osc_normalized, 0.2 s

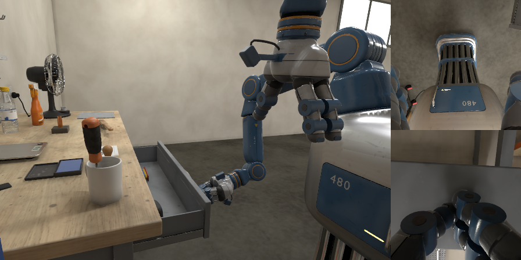R 356 -393 50, 96 0 -29, 0 100 0, 0, tips 0 -7 116, 16 6 119, -16 5 118. L 378 -6 398, 0 0 -100, 0 -100 0, 115, tips 0 72 116, 15 -71 117, -15 -71 117. Camera 652 292 464, -35 -91 -24, -93 36 3

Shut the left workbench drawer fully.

[0.285, 0.000, 0.003, 0.003, -0.022, 0.002, 1.00, 0.000, 0.000, 0.000, 0.000, 0.000, 0.000, 0.000, 0.000, 0.000, 0.000, 0.000, 0.000, 0.000, 0.000, 0.000, -1.00, 0.000, 0.000, 0.000, 0.000, 0.000, 0.000, 0.000, 0.000, 0.000]
